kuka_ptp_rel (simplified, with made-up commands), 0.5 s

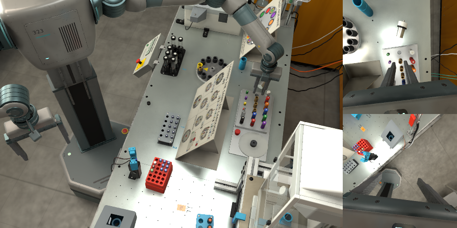R joints 110 41 -96 122 -74 88 -101, 494 -170 1304, 0 0 -100, 0 -100 0, 128. L joints 66 81 -96 65 -80 63 -60, 444 778 998, 0 -1 -100, 67 74 -1, 29. Torso joints 940. Base. Camera 1128 -26 2254, -50 24 -83, 44 90 0

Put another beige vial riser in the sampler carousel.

R: PTP_REL {A1 -0.05, A2 -0.07, A3 -0.03, A4 -0.17, A5 -0.02, A6 0.01, A7 -0.11}
L: PTP_REL {A1 0.12, A2 -0.27, A3 -0.40, A4 -0.26, A5 0.18, A6 -0.19, A7 -0.04}
